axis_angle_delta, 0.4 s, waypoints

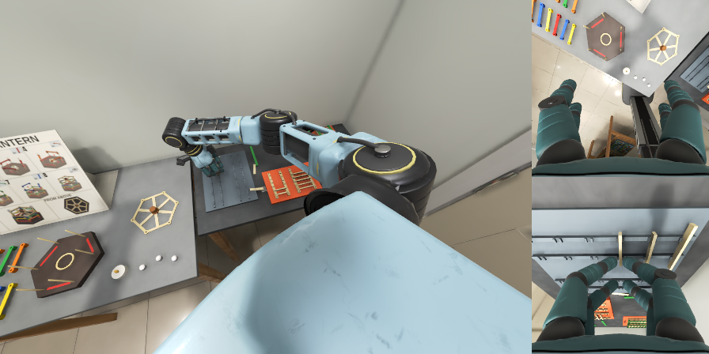R 529 -220 854, -16 -27 -95, 86 -52 0, 6, tips 19 -11 131, 19 11 131, -19 11 131, -19 -11 131. L 533 250 1180, 0 0 -100, 0 -100 0, 112, tips 19 66 131, 19 -66 131, -19 -66 131, -19 66 131. Base. Head -47 57. Camera 103 -51 1430, 38 -40 -84, -73 -69 0

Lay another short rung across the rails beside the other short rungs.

right position: 0.0 0.0 -1.0; gripper: 1.2; thumb: 0.0 -0.3 0.0; index: 0.0 0.3 0.0; middle: 0.0 0.3 0.0; ring: 0.0 -0.3 0.0
left position: 0.0 0.0 0.0
base: 0.0 0.0 0.0
head: 0.1 0.0
